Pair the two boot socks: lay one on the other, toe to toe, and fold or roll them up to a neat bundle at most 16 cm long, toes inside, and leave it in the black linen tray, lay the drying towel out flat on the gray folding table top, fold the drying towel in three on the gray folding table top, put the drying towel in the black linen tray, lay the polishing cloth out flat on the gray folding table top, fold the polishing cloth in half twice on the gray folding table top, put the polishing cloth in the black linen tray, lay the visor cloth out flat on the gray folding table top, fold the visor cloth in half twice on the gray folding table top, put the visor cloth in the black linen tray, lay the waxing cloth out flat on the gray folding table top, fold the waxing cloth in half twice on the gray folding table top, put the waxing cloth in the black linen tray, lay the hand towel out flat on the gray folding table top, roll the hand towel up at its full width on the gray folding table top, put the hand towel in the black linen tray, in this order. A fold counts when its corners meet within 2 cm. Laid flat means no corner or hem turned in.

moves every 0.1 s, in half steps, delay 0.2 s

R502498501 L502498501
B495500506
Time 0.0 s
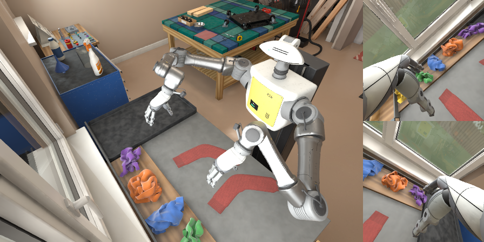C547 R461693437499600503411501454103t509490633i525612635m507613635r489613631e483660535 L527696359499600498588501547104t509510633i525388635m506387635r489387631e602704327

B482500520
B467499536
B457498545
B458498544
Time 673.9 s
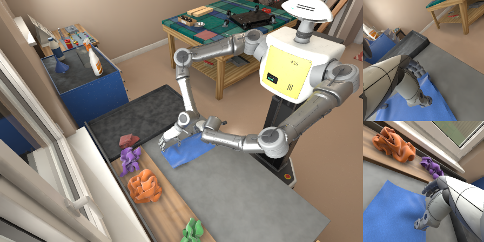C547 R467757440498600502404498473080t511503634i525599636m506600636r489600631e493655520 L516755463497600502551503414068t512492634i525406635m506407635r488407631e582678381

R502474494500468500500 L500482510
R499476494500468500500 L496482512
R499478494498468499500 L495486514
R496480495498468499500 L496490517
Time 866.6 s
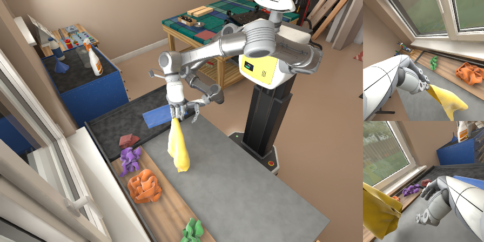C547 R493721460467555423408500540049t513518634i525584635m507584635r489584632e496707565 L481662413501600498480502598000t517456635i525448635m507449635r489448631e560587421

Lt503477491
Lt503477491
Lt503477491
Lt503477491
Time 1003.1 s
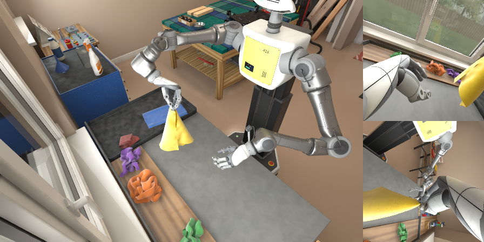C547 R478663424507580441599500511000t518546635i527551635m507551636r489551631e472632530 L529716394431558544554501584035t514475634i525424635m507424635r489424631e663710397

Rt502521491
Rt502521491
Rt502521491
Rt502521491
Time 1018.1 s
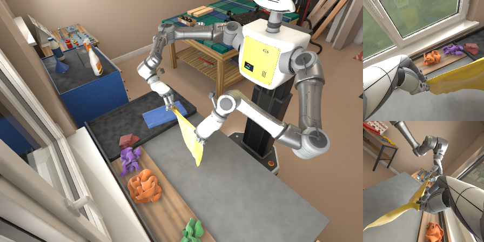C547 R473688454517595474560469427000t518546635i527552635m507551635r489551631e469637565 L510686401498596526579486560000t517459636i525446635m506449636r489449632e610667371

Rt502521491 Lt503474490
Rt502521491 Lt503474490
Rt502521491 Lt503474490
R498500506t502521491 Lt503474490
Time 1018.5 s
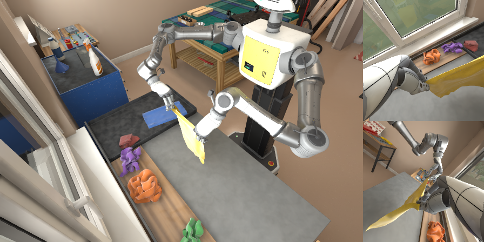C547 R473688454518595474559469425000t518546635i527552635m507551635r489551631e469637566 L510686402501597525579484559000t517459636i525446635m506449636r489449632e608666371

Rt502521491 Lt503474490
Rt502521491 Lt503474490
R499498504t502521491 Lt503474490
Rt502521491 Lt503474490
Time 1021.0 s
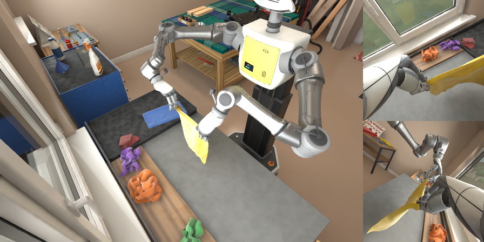C547 R478689457519594472558466426000t518546635i527552635m507551635r489551631e470638570 L514686406504596528578480559000t517459636i524446635m506449636r489449632e609665370

R540504530t502521491e508492527 L538504526507500490500t503474490
R544506531t502521491 L541506529508500489500t503474490
R546500532t502521491 L542500531508500489500t503474490
R549502534t502521491 L546502535507500490500t503474490
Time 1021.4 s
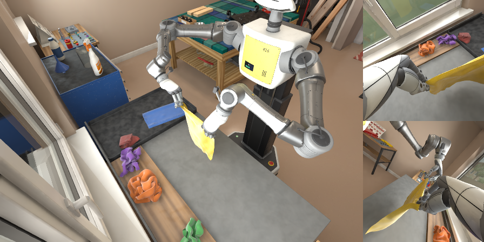C547 R485691462519594472558466426000t518546635i527552635m507551635r489551631e471636576 L521688411510594532577472558000t517459636i524446635m506449636r489449632e611666370

R553504539t502521491e510488531 L550506537507502490500t503474490
R556506542t502521491 L554506538508502489500t503474490
R558508543t502521491 L557504540508500489500t503474490
R557510540t502521491 L556506539507500490500t503474490
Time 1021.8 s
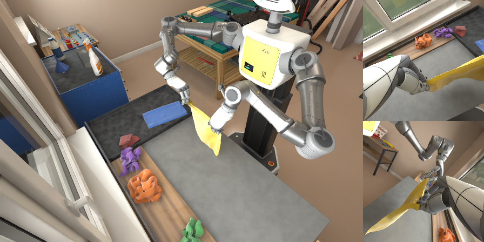C547 R495692469519594472558466426000t518546635i527552635m507551635r489551631e474633584 L530689418517591537575464556000t517459636i524446635m506449636r489449632e614666369

R549506532t502521491e510488524 L544504531506500492500t503474490
R534502521t502521491 L531502522505500493500t503474490
R518500510t502521491 Lt503474490
R507500505t502521491 Lt503474490
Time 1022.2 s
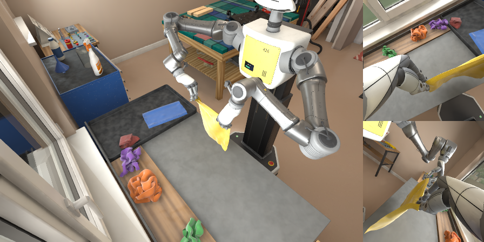C547 R506694477519594472558466426000t518546635i527552635m507551635r489551631e476631591 L541690426523588541572456554000t517459636i524446635m506449636r489449632e617667369

Rt502521491 Lt503474490
Rt502521491 Lt503474490
Rt502521491 L504498501t503474490
Rt502521491 Lt503474490
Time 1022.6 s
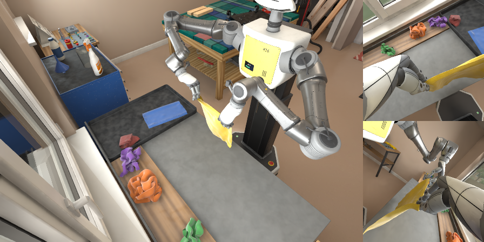C547 R508694479519594472558466426000t518546635i527552635m507551635r489551631e477630592 L542690427524588542571455554000t517459636i524446635m506449636r489449632e617667369

Rt502521491 Lt503474490
Rt502521491 Lt503474490
Rt502521491 Lt503474490
Rt502521491 Lt503474490
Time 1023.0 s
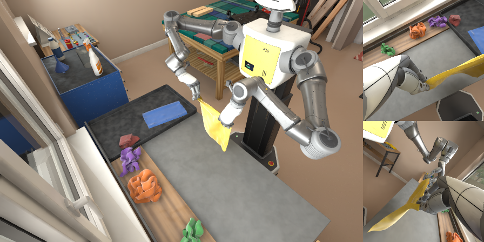C547 R508694479519594472558466426000t518546635i527552635m507551635r489551631e477630592 L543690427524587542571455554000t517459636i525446635m506449636r489449632e618666369

Rt502521491 Lt503474490
Rt502521491 Lt503474490
Rt502521491 Lt503474490
Rt502521491 Lt503474490
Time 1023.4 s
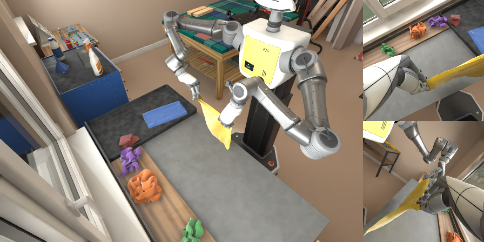C547 R508694479519594472558466426000t518546635i527552635m507551635r489551631e477630592 L543690427524587542571455554000t517459636i524446635m506449636r489449632e618666369

Rt502521491 Lt503474490
Rt502521491 Lt503474490
Rt502521491 Lt503474490
Rt502521491 Lt503474490
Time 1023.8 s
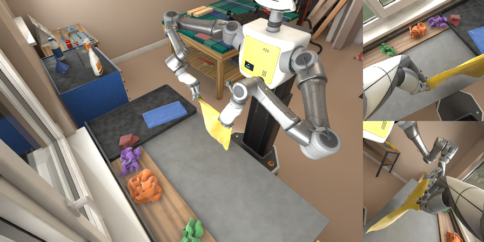C547 R508694479519594472558466426000t518546634i527552635m507551635r489551631e477630592 L543690427524587542571455554000t517459636i524446635m506449636r489449632e618666369

Rt502521491 Lt503474490
Rt502521491 Lt503474490
Rt502521491 Lt503474490
Rt502521491 Lt503474490
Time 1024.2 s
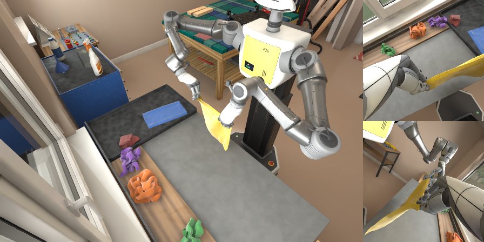C547 R508694479519594472558466426000t518546634i527552635m507551635r489551631e477630592 L543690427524587542571455554000t517459636i524446635m506449636r489449632e618666369

Rt502521491 Lt503474490
Rt502521491 Lt503474490
Rt502521491 Lt503474490
Rt502521491 Lt503474490
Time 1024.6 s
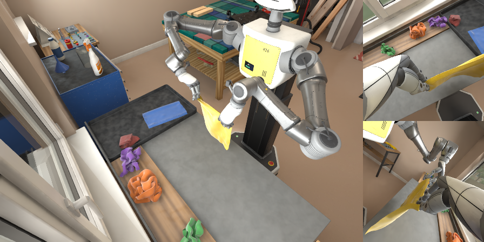C547 R508694479519594472558466426000t518546634i527552635m507551635r489551631e477630592 L543690427524587542571455554000t517459636i524446635m506449636r489449632e618666369

Rt502521491 Lt503474490
Rt502521491 Lt503474490
Rt502521491 Lt503474490
Rt502521491 Lt503474490
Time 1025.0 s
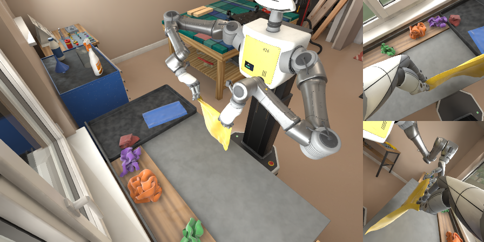C547 R508694479519594472558466426000t518546634i527552635m507551635r489551631e477630592 L543690427524587542571455554000t517459636i525446635m506449636r489449632e618666369

Rt502521491 Lt503474490
Rt502521491 Lt503474490
Rt502521491 Lt503474490
Rt502521491 Lt503474490
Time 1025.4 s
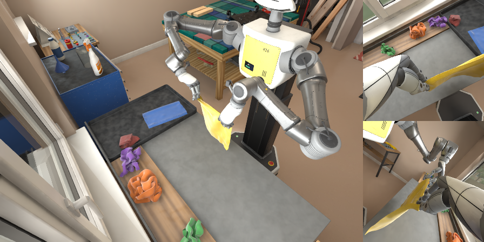C547 R508694479519594472558466426000t518546634i527552635m507551635r489551631e477630592 L543690427524587542571455554000t517459636i524446635m506449636r489449632e618666369

R500504500t502521491 L502504501t503474490
R498514499t502521491 L501514498t503474490
R495522497t502521491 L496522495t503474490
R489524492t502521491 L490524490t503474490
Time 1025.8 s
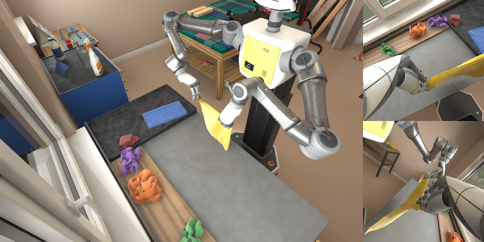C547 R507695479519594472558466426000t518546634i527552635m507551635r489551631e477630592 L543691427524587542571455554000t517459636i524446635m506449636r489449632e618667369

R482522487t502521491 L483522486t503474490
R477516484t502521491 L477518481t503474490
R470512479t502521491 L473514479t503474490
R467512477t502521491e489518473 L470514477t503474490
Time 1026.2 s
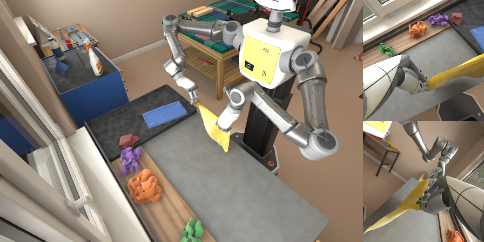C547 R504700476520594472558466426000t518546634i527552635m507551635r489551631e475634590 L539696425524587542571454553000t517459636i525446635m506449636r489449632e618670370

R467512477t502521491 L467512474t503474490
R467512474t502521491 L467512474t503474490
R468514476499500502500t502521491 L468512476t503474490
R472516478t502521491 L472514478t503474490
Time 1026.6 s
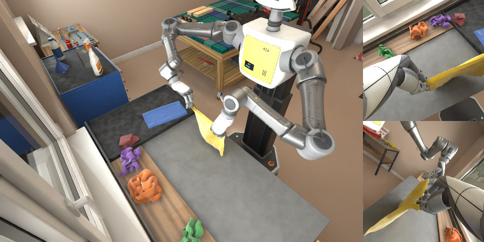C547 R497703471520594472558466426000t518546634i527552635m507551635r489551631e474638585 L532699420525587542571454553000t517459636i525446635m506449636r489449632e616671371

R475520483499502502500t502521491 L475518480t503474490
R477522484498502503500t502521491e493512478 L477522481t503474490
R479522485498502503500t502521491 L475524483t503474490
R480524483498502503500t502521491 L477524481t503474490
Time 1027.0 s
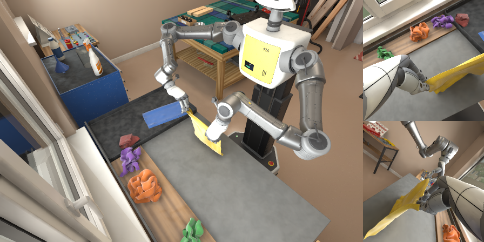C547 R491707466519594471558466426000t518546634i527552635m507551635r489551631e472643580 L526703415525587542571454553000t517459636i525446635m506449636r489449632e613672372

R479526485498502503500t502521491 L478526482t503474490
R479528485498502503500t502521491 L480530486t503474490
R480528486498502506500t502521491 L480532486t503474490
R482530487t502521491 L481532485t503474490
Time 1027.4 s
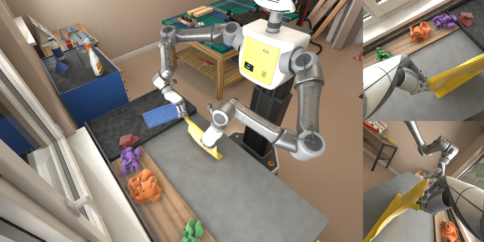C547 R486713463517594470558465426000t518546634i527552635m507551635r489551631e471646576 L521709411525587542571454553000t517459636i525446635m506449636r489449632e611675373

R482532487498502503500t502521491 L481534485t503474490
R480532486498502503500t502521491 L483534483t503474490
R480532486498502503500t502521491 L483534486t503474490
R479534488497502505500t502521491 L482534487t503474490
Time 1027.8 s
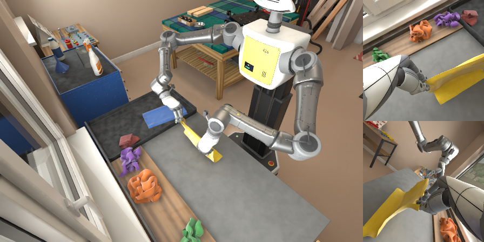C547 R481720459515594468558466426000t518546634i527552635m507551635r489551631e471652573 L516716408525587542571454553000t517459636i525446635m506449636r489449632e608678375

R481534489t502521491 L483534486t503474490
R482530487498502503500t502521491e502522477 L483532486t503474490
R482530487498502503500t502521491 L481532485t503474490
R480530486498502503500t502521491 L480530483t503474490
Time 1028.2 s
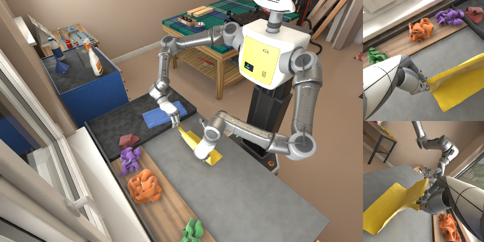C547 R477727456513593466558466426000t518546634i527552635m507551635r489551631e472658569 L512724404525587542571454553000t517459636i525446635m506449636r489449632e606681377

R480530486498502503500t502521491 L481530485t503474490
R481528485498502506500t502521491 L480530486497502500500t503474490
R482530487t502521491 L481532485t503474490
R482532487498502503500t502521491 L481530485t503474490
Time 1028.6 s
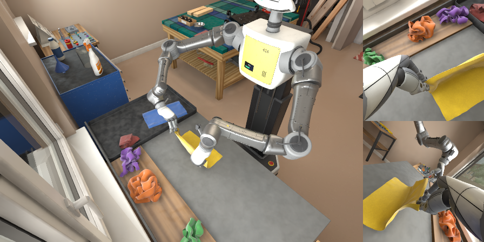C547 R472734453511593465558465426000t518546634i527552635m507551635r489551631e472663565 L507731401525587542571454553000t517459636i525446635m506449636r489449632e603682379

R480530486498502503500t502521491 L480530486497500500500t503474490
R481530485498502503500t502521491 L481532485t503474490
R480530486498502503500t502521491e506522467 L483530486498502499500t503474490
R482532487498502503500t502521491 L483528486498502499500t503474490
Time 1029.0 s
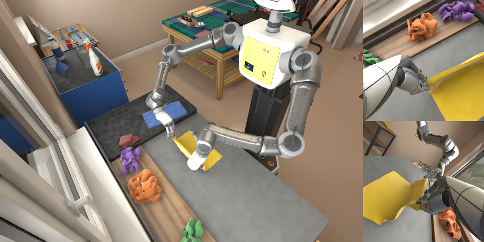C547 R467741449508593463558466426000t518546634i527552635m507551635r489551631e474669560 L503738398526588540571455553000t517459636i525446635m506449636r489449632e599684381

R481530485498502506500t502521491 L481528485497500500500t503474490
R480530486t502521491 L480530486497500500500t503474490
R480526486498502503500t502521491 L481530485t503474490
R482528487498502503500t502521491 L480530486497502500500t503474490
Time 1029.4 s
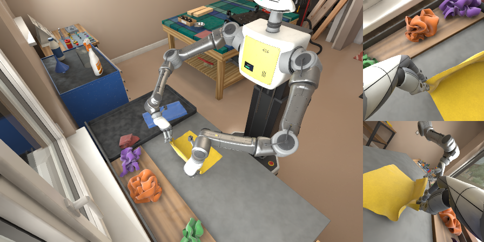C547 R463748446506592462558466426000t518546634i527552635m507551635r489551631e475674555 L498745394527588540571454553000t517459636i525446635m506449636r489449632e595685384

R482530487498502503500t502521491 L480532486496502499500t503474490
R482530487498502503500t502521491 L479532488t503474490
R485526490499502504500t502521491 L484526489t503474490
R489520492t502521491 L489518492497500500500t503474490
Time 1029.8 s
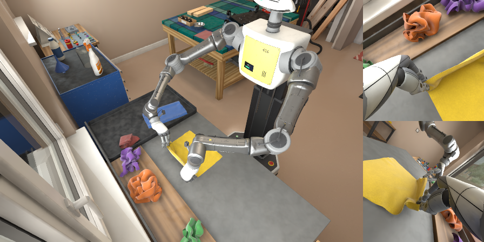C547 R458755443504592460558465426000t518546634i527552635m507551635r489551631e478680548 L494752391528588538571454553000t517459636i524446635m506449636r489449632e589686388

R493510495t502521491 L497508498t503474490
R500502500499500502500t502521491 L501502498t503474490
Rt502521491 Lt503474490
Rt502521491 Lt503474490
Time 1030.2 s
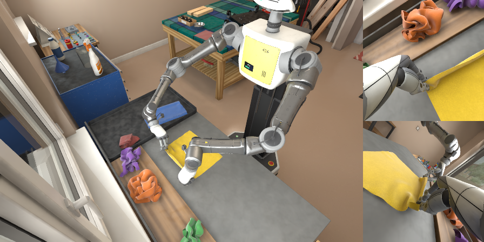C547 R456759441503592460558466426000t518546634i527552635m507551635r489551631e480683543 L491755390529588537571454553000t517459636i524446635m506449636r489449632e585687392

Rt502521491 Lt503474490
Rt502521491 Lt503474490 B502500500
Rt502521491 Lt503474490 B509500500
Rt502521491 Lt503474490 B519500500
Rt502521491 Lt503474490 B527500500
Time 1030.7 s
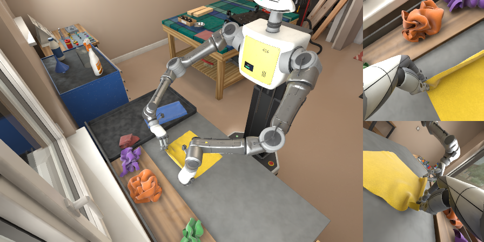C547 R456759441503591460558466426000t518546634i527552635m507551635r489551631e480683543 L491755390528589537572455553000t517459636i524446635m506449636r489449632e585687392

Rt502521491 Lt503474490 B528500500
Rt502521491 Lt503474490 B522500500
Rt502521491 Lt503474490 B511500500
Rt502521491 Lt503474490
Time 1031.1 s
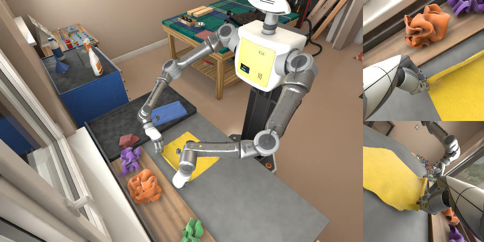C547 R447759435503592460558466426000t518546634i527552635m507551635r489551631e472683537 L483756384529588537571455553000t517459636i525446635m506449636r489449632e576687386

Rt502521491 Lt503474490
Rt502521491 Lt503474490
Rt502521491 Lt503474490
Rt502521491 Lt503474490
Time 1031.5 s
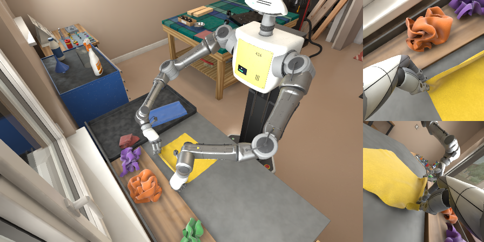C547 R446758434502591460558466426000t518546634i527552635m507551635r489551631e469683537 L482755383528589537572455553000t517459636i525446635m506449636r489449632e575687384

Rt502521491 Lt503474490
Rt502521491 Lt503474490
Rt502521491 Lt503474490
Rt502521491 Lt503474490
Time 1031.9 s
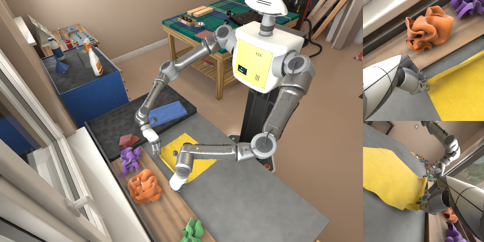C547 R445759433503592460558466426000t518546634i527552635m507551635r489551631e470683536 L481756382529588537571455553000t517459636i524446635m506449636r489449632e574687384

Rt502521491 Lt503474490
Rt502521491 Lt503474490
R501500498t502521491 L502500501t503474490
R498506496t502521491 L500508500498502499500t503474490
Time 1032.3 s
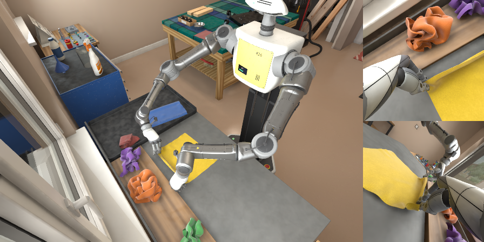C547 R446759434503592460558466426000t518546634i527552635m507551635r489551631e470683536 L481755382528589537571455553000t517459636i524446635m506449636r489449632e575687384

R493512493t502521491 L500514500497502498500t503474490
R491514492t502521491 L499516502497502498500t503474490
R493512493t502521491 L499512502497502498500t503474490
Rt502521491 Lt503474490
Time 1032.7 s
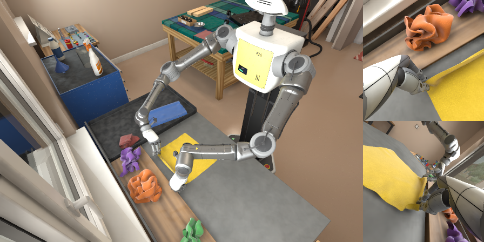C547 R445760433503591460558466426000t518546634i527552635m507551635r489551631e471684533 L481757382530589536571455553000t517459636i524446635m506449636r489449632e573687386

R503498500500502503500t502521491 Lt503474490
Rt502521491 Lt503474490
Rt502521491 Lt503474490
Rt502521491 Lt503474490
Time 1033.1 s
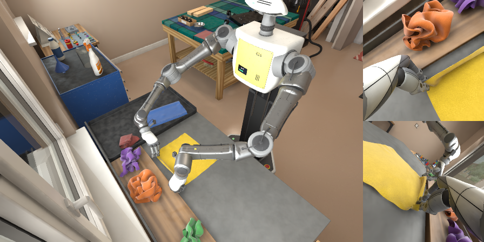C547 R443762431502592460558466426000t518546634i527552635m507551635r489551631e472685530 L480759382531589534571455553000t517459636i524446635m506449636r489449632e572688387

Rt502521491 Lt503474490
Rt502521491 Lt503474490
R504498501t502521491 Lt503474490
Rt502521491 Lt503474490
Rt502521491 Lt503474490
Rt502521491 Lt503474490
Rt502521491 Lt503474490
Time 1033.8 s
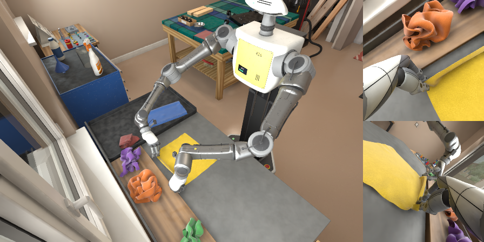C547 R444762431502592460558466426000t518546634i527552635m507551635r489551631e472685530 L480759382531589534571455553000t517459636i524446635m506449636r489449632e572688387

R503496500t502521492 Lt503475490m500506496r500499500
R502494501t501512495i496495498m500501499r500505501 L503496500t502483493i499506497m500500498r500494500
R499492504t498495499i498510501m500513501r500511500 L500494497t499500498i501491501m501487501r500486501
R494488508500500500500t497481500i499521501m500527503r500521501 L500488493499500502500t498514499i501480501m500473503r500475502
R489482512t496478500i499522500m500523501r500523501 L501482491498500503500t497517499i501478501m500478501r500483500
R486476517502500501500t497481500i499519499m500514499r500514499 L505476486495500507500i499481499m500487499r500492498
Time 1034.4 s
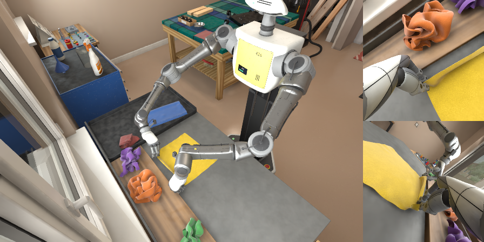C547 R443762431502592460558466426000t518545634i526555636m507554635r489556632e472685530 L480759382531589534571455553000t517460635i525446635m506446635r489443632e572687387

R485472521503500502500t499493500i499507499r500506499 L507472483493500510500t499507499i499491498m500491498r500495498
R487462525507502505500m500501499r500501499 L516464484490500515500t500501500i499498499
R492454529510508507500i500499500e474456545 L528456488487500518500m500499499
R508448535511514508500 L543452498486500520500m500501500
